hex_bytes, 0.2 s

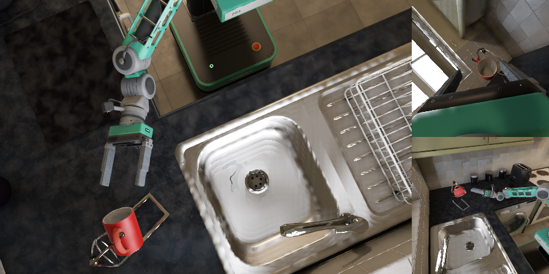R -211 829 -17, -9 -20 -97, -88 48 -2, 106. Camera 1018, 0 99 11, 100 0 0

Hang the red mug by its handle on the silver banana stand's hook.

done
